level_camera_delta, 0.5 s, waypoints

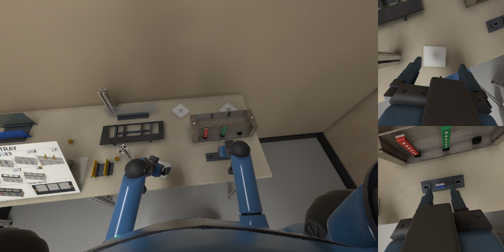R 182 801 380, -5 91 42, 99 0 11, 44. L -143 784 295, 18 90 40, 91 0 -41, 94. Base. Camera 908, 0 83 55, 100 0 0

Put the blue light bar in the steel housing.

R499520509500500500500 L500500500 B500500500
